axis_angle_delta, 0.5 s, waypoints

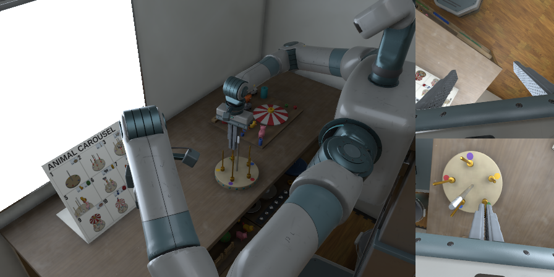R 500 -133 867, 0 0 -100, 100 -4 0, 4. L 384 481 1154, 0 0 -100, -55 83 0, 128. Base. Camera 19 877 1818, 39 -67 -63, -86 -50 -1

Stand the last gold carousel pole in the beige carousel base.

right position: 0.0 0.0 -1.3; rotation: 0.99 -0.08 0.12 0.1; gripper: 0.0
left position: 0.0 0.0 0.0
base: 0.0 0.0 0.0
